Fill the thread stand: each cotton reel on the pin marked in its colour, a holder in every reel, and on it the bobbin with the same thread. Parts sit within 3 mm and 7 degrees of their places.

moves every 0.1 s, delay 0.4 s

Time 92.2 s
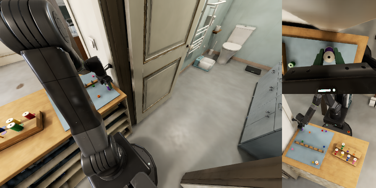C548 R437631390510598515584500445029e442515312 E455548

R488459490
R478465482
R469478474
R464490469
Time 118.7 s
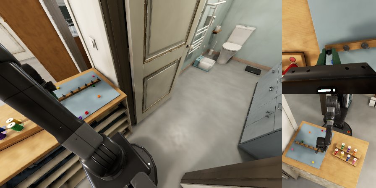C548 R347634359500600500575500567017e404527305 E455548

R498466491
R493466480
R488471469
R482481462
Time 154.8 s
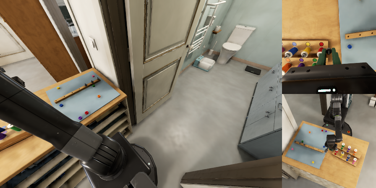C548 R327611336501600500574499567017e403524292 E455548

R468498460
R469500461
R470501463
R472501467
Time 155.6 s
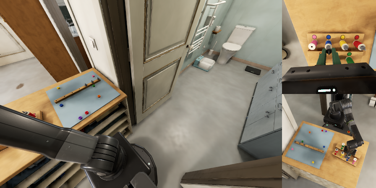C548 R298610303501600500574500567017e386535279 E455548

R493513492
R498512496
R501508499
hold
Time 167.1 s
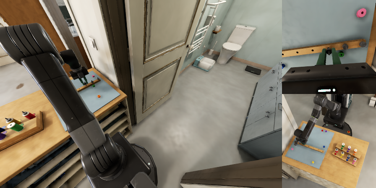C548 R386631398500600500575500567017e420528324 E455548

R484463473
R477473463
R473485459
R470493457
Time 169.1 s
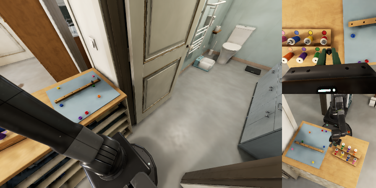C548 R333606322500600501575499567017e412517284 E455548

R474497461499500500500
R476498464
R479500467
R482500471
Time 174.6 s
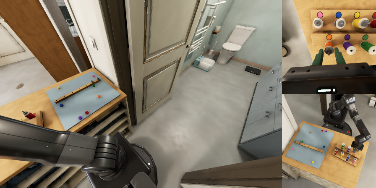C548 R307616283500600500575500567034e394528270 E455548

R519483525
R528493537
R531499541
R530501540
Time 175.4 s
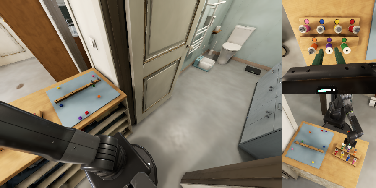C548 R321607302500600500575500567034e406520277 E455548

R529505540
R529506540
R529504540
R529502540
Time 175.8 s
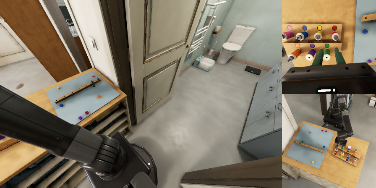C548 R333609319500600499575500567034e411518284 E455548

R529503541
R528505543
R528504542
R528502540
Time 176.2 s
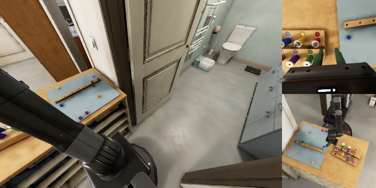C548 R345612337500600499575500567034e416516290 E455548

R530502539
R531504540
R529506540
R526506539
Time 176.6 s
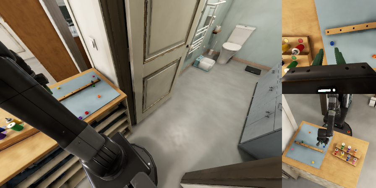C548 R357613355500600499575500567034e418517297 E455548

R526505537501500500500
R528503536
R530503537
R531505538
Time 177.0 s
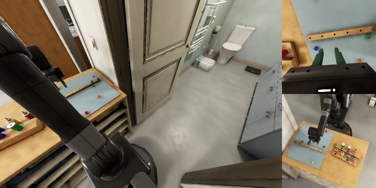C548 R369616372500600499574500567034e420519306 E455548

R530506538
R528506538
R526507536
R524509532
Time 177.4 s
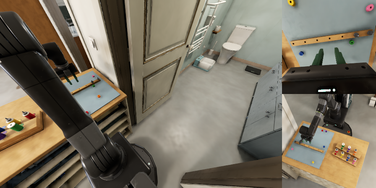C548 R382618389500600500575500567034e422522315 E455548

R519516523
R513522514
R506521506
R502518501
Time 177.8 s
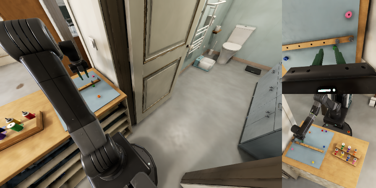C548 R393622404500600500574500567034e424526325 E455548

R501513499
R501509499
R500504499
R500501498
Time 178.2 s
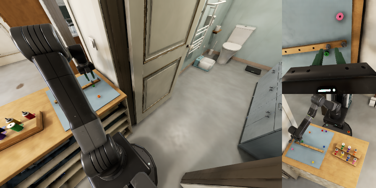C548 R396631408500600500574500567034e424530330 E455548

hold
R500499499
hold
hold
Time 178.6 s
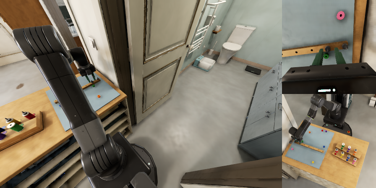C548 R397633408500600500575500567034e423531331 E455548

R499499498
hold
hold
hold
R499503499
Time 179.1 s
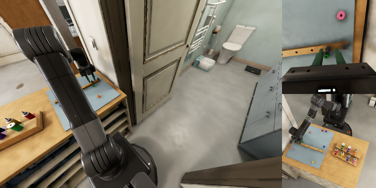C548 R396633408500600500575500567034e423531331 E455548

R497507500
R497508500
R498506499
hold
R500500499
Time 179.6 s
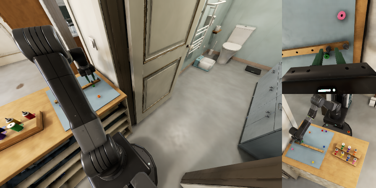C548 R396635408500600500575500567034e422532332 E455548

R500499499500500500466
hold
hold
hold
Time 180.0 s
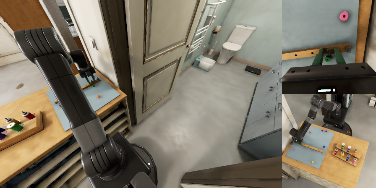C548 R395637408500600500575500567034e422532332 E455548

hold
hold
hold
hold
R500498499
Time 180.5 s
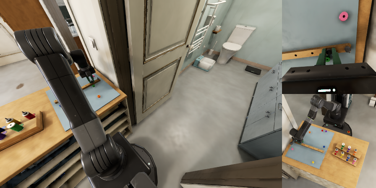C548 R395637408500600500575500567017e422532332 E455548

R500496499
R500494499
R501492499
R501490499
R501488500
R501484500
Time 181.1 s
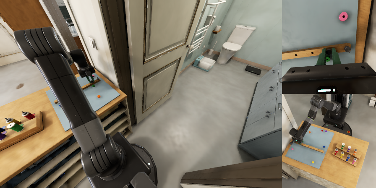C548 R395636408500600500575500567017e422532332 E455548

R501479499
R498472498
R495466495
R489463486
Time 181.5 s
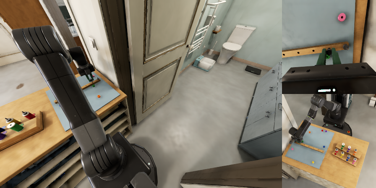C548 R395631408500600500575500567017e423530330 E455548

R485464475
R481471465
R478481459
R475490457
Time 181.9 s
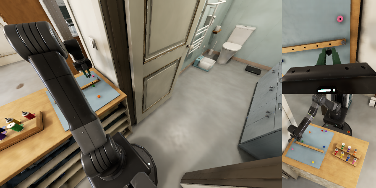C548 R393617406500600500575500567017e425526325 E455548

R474495457
R473498456
R472498454
R471497453
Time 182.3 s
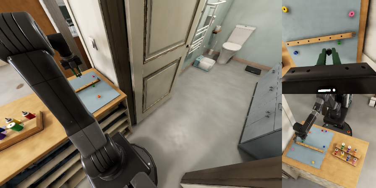C548 R383608390500600500575500567017e425520313 E455548

R471498453
R471498454
R470498455
R471498456
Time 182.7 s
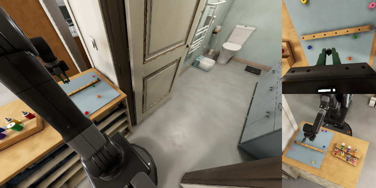C548 R371608371500600500575499567017e424516302 E455548

R473498456
R473497455
R472496454
R473496454
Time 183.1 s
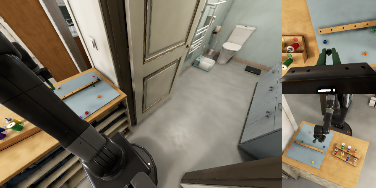C548 R358607351500600500575499567017e422515294 E455548

R474496454
R473497456
R473498457
R473498458
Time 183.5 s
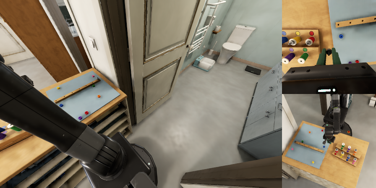C548 R346606332500600501575499567017e419514287 E455548

R473496460
R477497464
R481498469
R484500472
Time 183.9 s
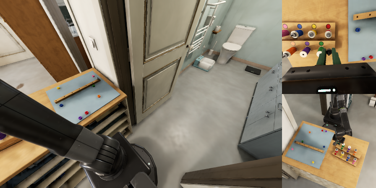C548 R333605313500600501575499567017e414516281 E455548

R486503475
R490507483
R495511491
R499511496
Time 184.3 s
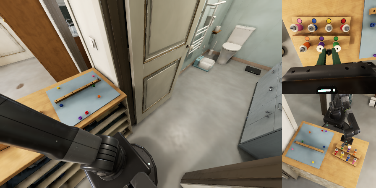C548 R324605299500600500575499567017e409518276 E455548

R500508498
R501504499
hold
hold
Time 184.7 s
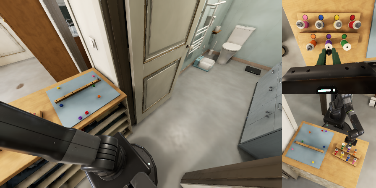C548 R321609294500600500575500567017e406520274 E455548

hold
hold
hold
R503499501
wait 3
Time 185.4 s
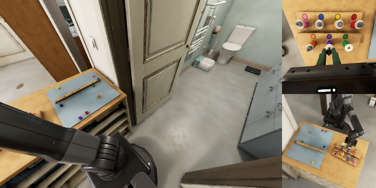C548 R321610294500600500575500567017e405520274 E455548

R501501500
R501503500
R502504500
R502503500
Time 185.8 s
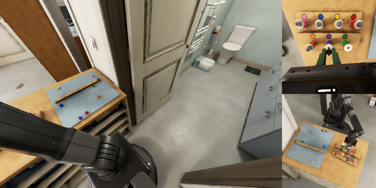C548 R321610294500600500575500567017e406520274 E455548

R502502500
R501502500
R501502500
R502502500
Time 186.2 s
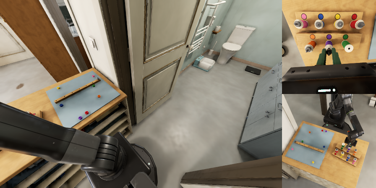C548 R321612294500600500575500567017e405520274 E455548

R502503500
R502503500
R501503500
R500503500
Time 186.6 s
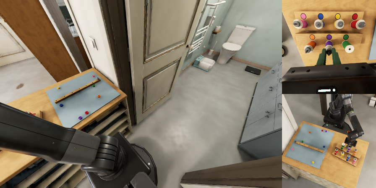C548 R321613294500600500575500567017e405520274 E455548

R500503500
R501502500
R502502500
R502502501
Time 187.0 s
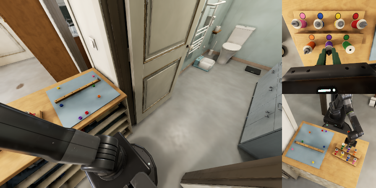C548 R321615294500600500575500567017e404521274 E455548

R501501501
hold
hold
R501501500500500500517
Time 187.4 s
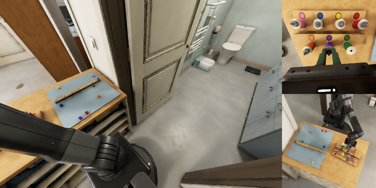C548 R321616294500600500575500567017e404521274 E455548

hold
hold
hold
hold
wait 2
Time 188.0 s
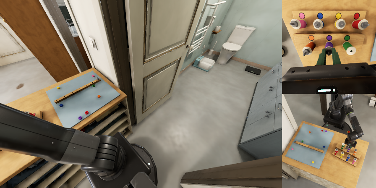C548 R321616294500600500575500567024e403521275 E455548

hold
R502491501
R503483502500500501504
R505476506
R508476512
R517485523500501500500
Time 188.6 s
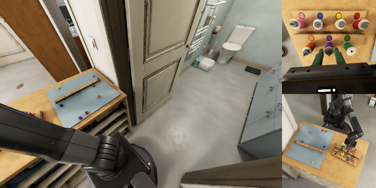C548 R321614294500600500575500567034e404521274 E455548

R525497532501504500500
R528503536501509500500
R527504537501514500500
R526503536502517500500
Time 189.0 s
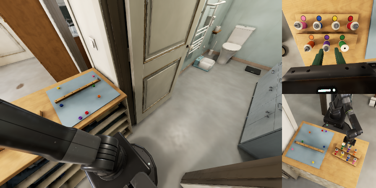C548 R324607300499600500575500566038e409518277 E455548

R525502535502517500500
R525503535502517500500
R524504536502517500500
R525503536503517500500
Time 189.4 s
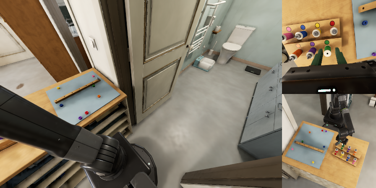C548 R337609317500600502588499548038e415515281 E455548

R525503536503517499500
R525503536502517500500
R524505535502517500500
R525504535502517500500
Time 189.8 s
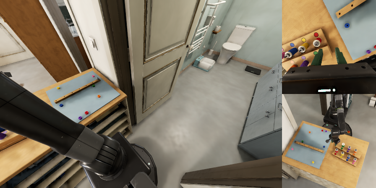C548 R346610330500600505596498527038e419514286 E455548

R525503536502517500500
R525503537502517500500
R524505536502517500500
R524504535502517500500
